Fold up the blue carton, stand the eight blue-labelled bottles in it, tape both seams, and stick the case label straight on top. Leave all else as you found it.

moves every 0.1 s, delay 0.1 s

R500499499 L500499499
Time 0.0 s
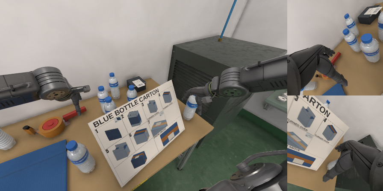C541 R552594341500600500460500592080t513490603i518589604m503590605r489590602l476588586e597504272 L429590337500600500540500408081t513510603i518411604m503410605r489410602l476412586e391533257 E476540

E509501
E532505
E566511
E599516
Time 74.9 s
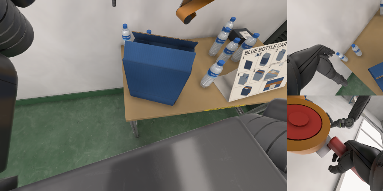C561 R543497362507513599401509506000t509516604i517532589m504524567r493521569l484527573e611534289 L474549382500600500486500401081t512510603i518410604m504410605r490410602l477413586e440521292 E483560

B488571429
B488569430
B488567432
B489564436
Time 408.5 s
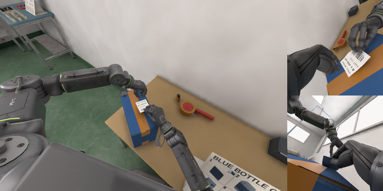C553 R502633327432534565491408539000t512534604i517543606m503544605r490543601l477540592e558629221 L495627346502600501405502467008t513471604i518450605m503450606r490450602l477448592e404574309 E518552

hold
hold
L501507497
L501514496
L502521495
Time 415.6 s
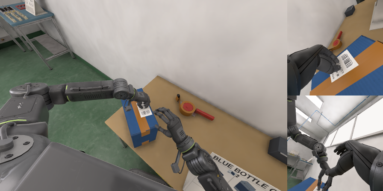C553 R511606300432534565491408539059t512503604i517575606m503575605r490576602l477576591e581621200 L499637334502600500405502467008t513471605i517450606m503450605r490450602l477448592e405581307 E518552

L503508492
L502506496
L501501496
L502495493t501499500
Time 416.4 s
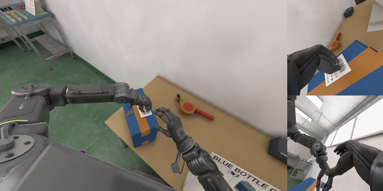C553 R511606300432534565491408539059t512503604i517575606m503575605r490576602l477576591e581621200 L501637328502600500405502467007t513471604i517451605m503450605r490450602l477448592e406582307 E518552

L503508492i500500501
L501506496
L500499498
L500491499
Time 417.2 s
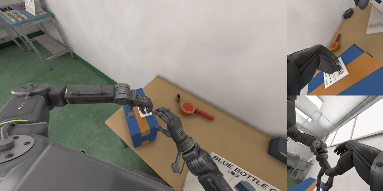C553 R511606300432534565491408539059t512503604i517575606m503575605r490576602l477576591e581621200 L502633326502600500405502467007t513471604i517451606m503450605r490450602l477448592e405581307 E518552

L496473511
hold
L499493502
hold
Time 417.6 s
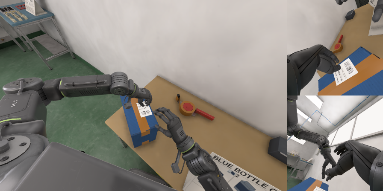C553 R511606300432534565491408539059t512503604i517575606m503575605r490576602l477576591e581621200 L500624330502600500405502467007t513471604i517451606m503450605r490450602l477448592e404576309 E518552

hold
hold
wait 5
R513495503500505500500t500495500i500506500m500506500r500505500l500506498 L491490508500497500500t500506500i500495500m500495500r500495500l500495500
R526489509500511500500 L482481518500494500500t500511500i500489500m500489500r500489500l499489500
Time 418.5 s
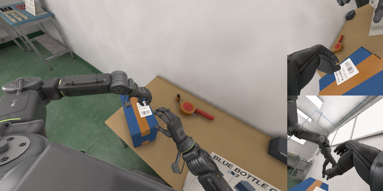C553 R511606300432534565491408539059t512503604i517575606m503575605r490576602l477576591e581621200 L500623330502600500405502467007t513471604i517451606m503450605r490450602l477448592e404576309 E518552

R539484514500517500500 L472471529500490500500t500516500i500484500m500487500r500485500l500487500
R545482517500520500500 L467466533500488500500t500517500i500483500m500486500r500483500l500483500
R549480519501522500500 L464463536500487500500t500518500i500483500m500484500r500486500l500484499
R549481520501522500500 L464463536500487500500t500516500i500485500m500483500r500485500l501486497
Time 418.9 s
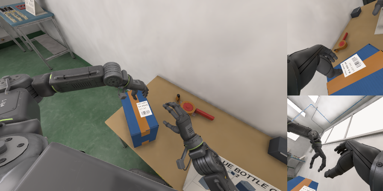C553 R522602304442534574497408540070t512498604i517581606m503581605r490581602l477580590e581620197 L493616338502600500409502459038t513486605i517435606m503436606r490434602l476433592e399571306 E518552

R545482519501521500500 L468466533500488500500
R538485516500518500500 L473471528501490500500
R526489509500512500500 L482481518501493500500l500498499
R514494504 L491489509
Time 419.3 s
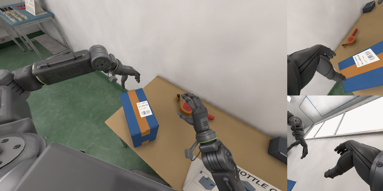C553 R538596311460534585506408539070t512498604i517581606m503581605r490581602l477581590e579621197 L482605350502600500415502447069t513502605i517420606m503420606r490420602l477420590e395565303 E518552

hold
hold
hold
hold
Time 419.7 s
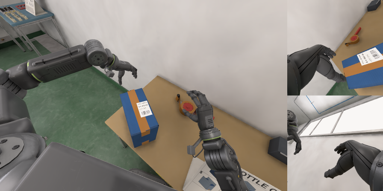C553 R541595312465534587508408539070t512498604i517581606m503581605r490581602l477581590e579621198 L479602352502600501417502444070t513502605i517420606m503419606r490419602l477420590e394564303 E518552

hold
hold
hold
hold
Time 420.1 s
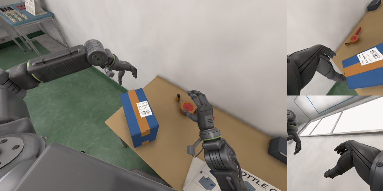C553 R541595312465534587508408539070t512498604i517581606m503581605r490581602l477581590e579621197 L479602352502600501417502444070t513502605i517420606m503419606r490419602l477420590e394564303 E518552

hold
hold
hold
hold
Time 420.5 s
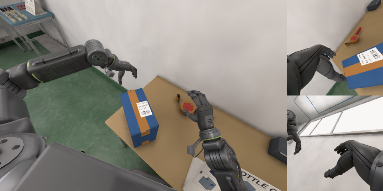C553 R541595312465534587508408539070t512498604i517581606m503581605r490581602l477581590e579621197 L479602352502600501417502444070t513502605i517420606m503419606r490419602l477420590e394564303 E518552

done
